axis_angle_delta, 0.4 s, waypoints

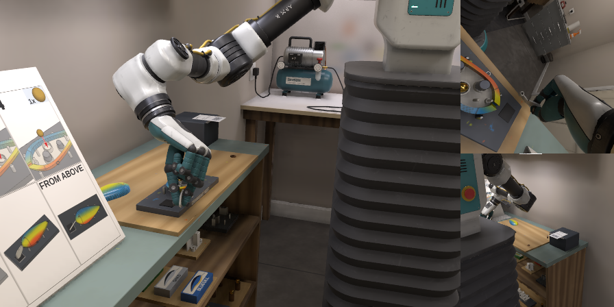R 463 -409 52, 40 1 -92, 0 100 1, 0, tips 15 37 124, 17 50 125, 7 44 65, -9 41 59, -21 41 53. Base. Camera 1162 -167 352, -93 -22 -28, -24 97 3

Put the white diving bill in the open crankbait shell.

position: -3.9 -3.0 1.8; rotation: 0.20 0.62 0.76 18.2; gripper: 0.0; thumb: 0.2 0.9 -0.3; index: 0.0 -0.2 -0.1; middle: 0.0 0.1 -0.1; ring: -0.1 0.1 -0.1; little: 0.0 0.1 -0.1
base: 0.0 0.0 0.0
